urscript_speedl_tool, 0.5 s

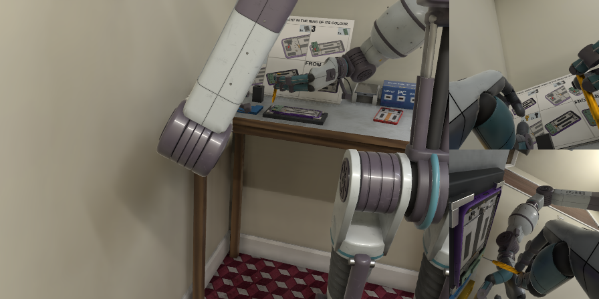R 179 324 1392, -95 14 28, -28 -2 -96, 1, tips 22 45 153, 33 66 155, 9 67 154. L 85 350 1492, 44 36 82, 5 91 -42, 3, tips 24 -41 133, 27 -75 135, 9 -54 93. Base. Camera 1254, 1 37 93, 100 -3 0

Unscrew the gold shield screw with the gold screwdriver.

speedl(in_tool([0.000, -0.003, 0.002, -0.24, 0.00, -0.03]), a=5) # right
rq_move(255) # right
set_thumb([0.000, 0.000, 0.000]) # right
set_index([0.000, 0.000, 0.000]) # right
set_middle([0.000, 0.000, 0.000]) # right
speedl(in_tool([0.000, 0.000, 0.000, 0.00, 0.00, 0.00]), a=5) # left
rq_move(248) # left
set_thumb([0.000, 0.000, 0.000]) # left
set_index([0.000, 0.000, 0.000]) # left
set_middle([0.000, 0.000, 0.000]) # left
set_base([0.000, 0.000, 0.000])
